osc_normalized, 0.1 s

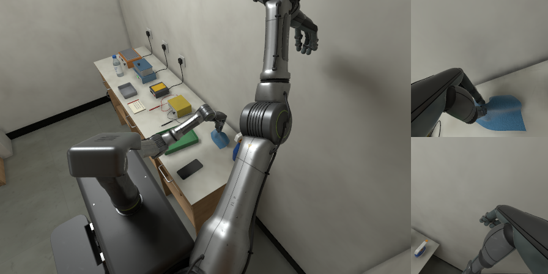R 699 122 1628, 0 0 -100, 100 0 0, 114, tips 18 -13 147, 25 124 148, 5 125 149, -15 125 145, -33 123 122. L 713 495 942, 0 1 -100, -95 -31 -1, 0, tips 17 -39 149, 21 -56 148, 7 -52 87, -12 -48 78, -26 -47 69. Camera 76 -340 2038, 35 57 -74, 83 -56 -3

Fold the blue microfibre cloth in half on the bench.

[0.000, 0.000, 0.000, 0.000, 0.000, 0.000, -1.00, 0.000, 0.000, 0.000, 0.000, 0.000, 0.000, 0.000, 0.000, 0.000, 0.000, 0.000, 0.000, 0.000, 0.000, 0.000, -0.010, -0.004, -0.063, -0.007, 0.019, 0.000, 1.00, 0.000, 0.000, 0.000, 0.000, 0.000, 0.000, 0.000, 0.000, 0.000, 0.000, 0.000, 0.000, 0.000, 0.000, 0.000]
